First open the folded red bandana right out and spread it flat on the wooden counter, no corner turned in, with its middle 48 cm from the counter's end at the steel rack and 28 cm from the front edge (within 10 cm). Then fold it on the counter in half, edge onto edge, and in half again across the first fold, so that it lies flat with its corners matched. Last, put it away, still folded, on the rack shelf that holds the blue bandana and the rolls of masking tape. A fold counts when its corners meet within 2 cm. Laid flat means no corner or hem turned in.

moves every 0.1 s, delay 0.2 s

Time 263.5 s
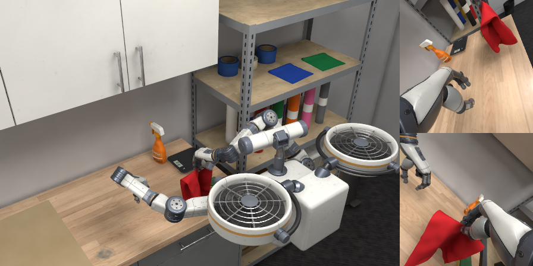C534 R496798633474594522428466560000t514538625i522552625m505553627r490543556l478542551e572751658 L434821609500600500459500409032t515476624i524430625m506430625r490459566l479461559e475791558

hold
hold
hold
hold
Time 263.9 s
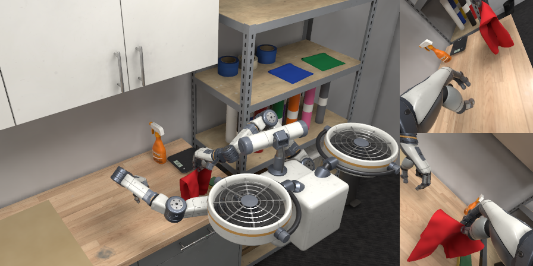C534 R496798633474594522428466560000t514538625i522552625m505553627r490543556l478542551e572751658 L434821609500600500459500409032t515476624i524430625m506430625r490459566l479461559e475791558

hold
hold
hold
hold
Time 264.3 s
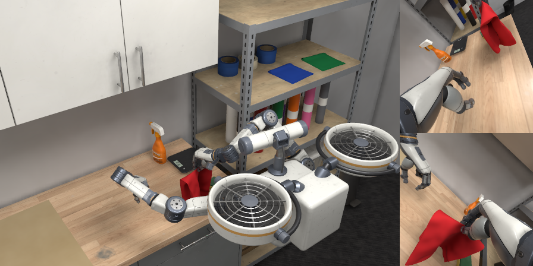C534 R496798633474594522428466560000t514538625i522552625m505553627r490543556l478542551e572751658 L434821609500600500459500409032t515476624i524430625m506430625r490459566l479461559e475791558

hold
hold
hold
hold
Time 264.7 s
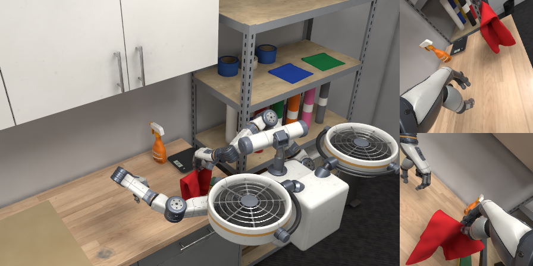C534 R496798633474594522428466560000t514538625i522552625m505553627r490543556l478542551e572751658 L434821609500600500459500409032t515476624i524430625m506430625r490459566l479461559e475791558

hold
hold
hold
hold
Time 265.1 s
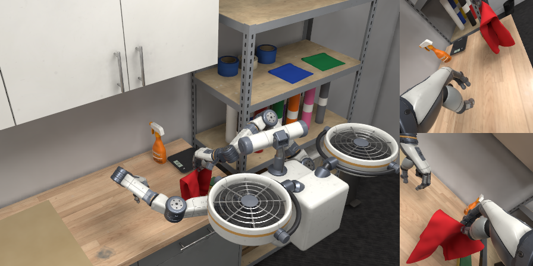C534 R496798633474594522428466560000t514538625i522552625m505553627r490543556l478542551e572751658 L434821609500600500459500409032t515476624i524430625m506430625r490459566l479461559e475791558

hold
hold
hold
R500499500 L500499500
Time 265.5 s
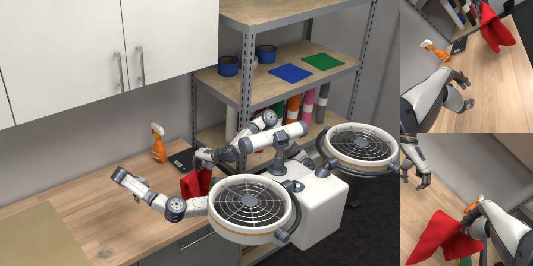C534 R496798633474594522428466560000t514538625i522552625m505553627r490543556l478542551e572751658 L434821609500600500459500409032t515476624i524430625m506430625r490459566l479461559e475791558

R500496500e501496500 L500496500e500496501
R500490500e501490500 L500490500e500490501
R500483500e500484501 L500483500e500484501
R500477500e501479501 L500477500e500479501
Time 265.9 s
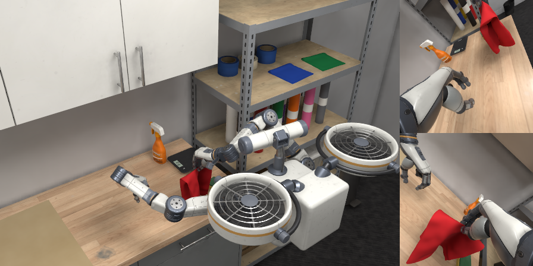C534 R496796633474594522428466560000t514538625i522552625m505553627r490543556l478542551e572749658 L434819609500600500459500409032t515476624i524430625m506430625r490459566l479461559e475789558

R500474500e501478500 L500475500e500477502
R500476500e501479500 L500477500e500478501
R500479500e501479500 L500479500e500480501
R500480500e500479500 L500480500e500480500
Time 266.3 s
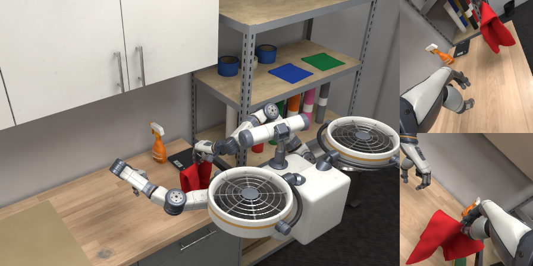C534 R496787633474594522428466560000t514538625i522552625m505553627r490543556l478542551e573742658 L434810609500600500459500409032t515476624i524430625m506430625r490459566l479461559e475782559

R500480500e500479501 L500480500e500479500
R500479500e500479500 L500478500e500478500
R500479500e500480500 L500479500e500479500
R500480500e500480500 L500480500e500480500
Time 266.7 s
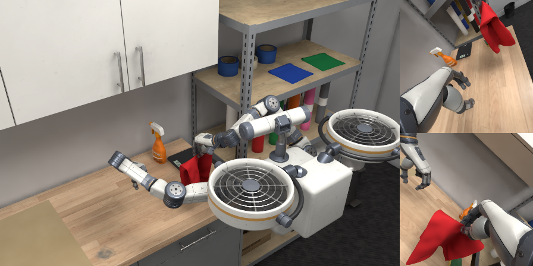C534 R496777633474594522428466560000t514538625i522552625m505553627r490543556l478542551e573731658 L434800609500600500459500409032t515476624i524430625m506430625r490459566l479461559e475770559

R500481500e500480500 L500481500e500481500
R500480500e500479500 L500481500e500480500
R500479500e500479500 L500480500e500479500
R500483500e499480500 L500482500e500480499
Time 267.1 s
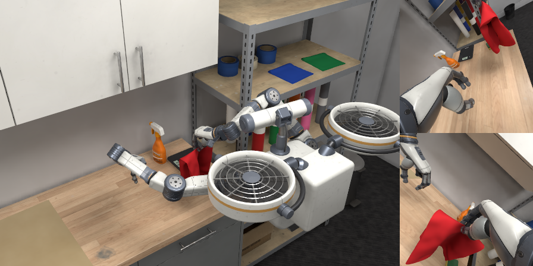C534 R496768633474594522428466560000t514538625i522552625m505553627r490543556l478542551e573722658 L434791609500600500459500409032t515476624i524430625m506430625r490459566l479461559e475762559

R500489500e499484501 L500488500e500484498
Re499491500
hold
hold
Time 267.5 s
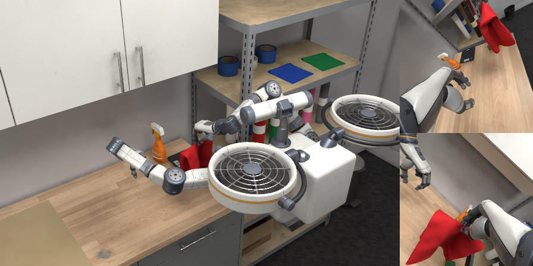C534 R496763633474594522428466560000t514538625i522552625m505553627r490543556l478542551e572715658 L434786609500600500459500409032t515476624i524430625m506430625r490459566l479461559e475755558

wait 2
R500499500
hold
R501499501
R507495506
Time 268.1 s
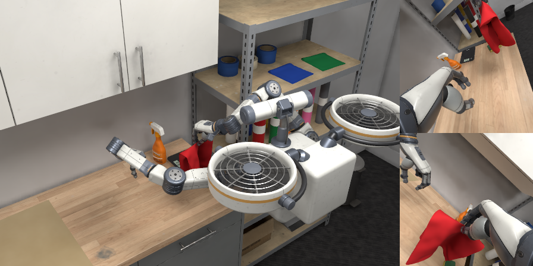C534 R496763633474594522428466560000t514538625i522552625m505553627r490543556l478542551e572715658 L434786609500600500459500409032t515476624i524430625m506430625r490459566l479461559e475755558

R515491514500501500500e519489509
R525485523500502500500e531484512
R532481529500503500500e538486520
R534480530500503500500e539493524
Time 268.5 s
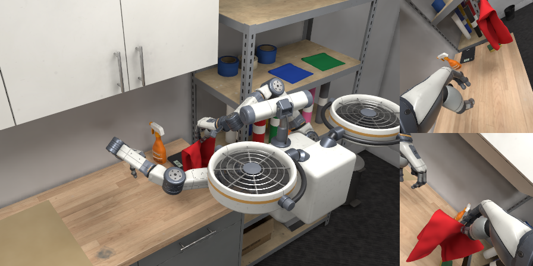C534 R503759639474594523429466561000t514538625i522552625m505553627r490543556l478542551e580711661 L434786609500600500459500409032t515476624i524430625m506430625r490459566l479461559e475755558

R535479532500503500500e541496525
R535480531500503500500e541499523
R536480530500503500500e541502520
R538483528500504499500e541504517
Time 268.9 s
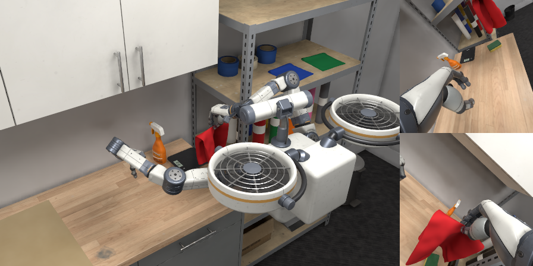C534 R518750653474594523432465564000t514538625i522552625m505553627r490543556l478542551e597710672 L434786609500600500459500409032t515476624i524430625m506430625r490459566l479461559e475755558

R541486527500506499500e541505514
R543489524500507499500e541507510
R544491522500507500500e541509508
R545493523500507500500e541512507
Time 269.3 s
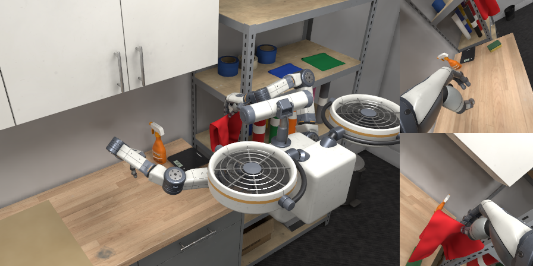C534 R536744664476594525437466569000t514538625i522552625m505553627r490543556l478542551e616712678 L434786609500600500459500409032t515476624i524430625m506430625r490459566l479461559e475755558

R545494525500507499500e541516507
R543496526500506499500e541522506
R542496527500504499500e541526505
R541497528500503499500
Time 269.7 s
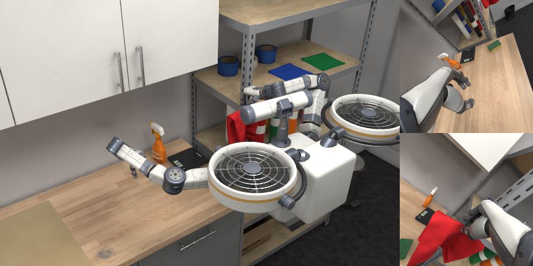C534 R555742675479594527444466575000t514538625i522552625m505553627r490543556l478542551e634720682 L434786609500600500459500409032t515476624i524430625m506430625r490459566l479461559e475755558

R542497530501503500500
R541498530501503500500
R540498530500503499500
R541498532500503500500
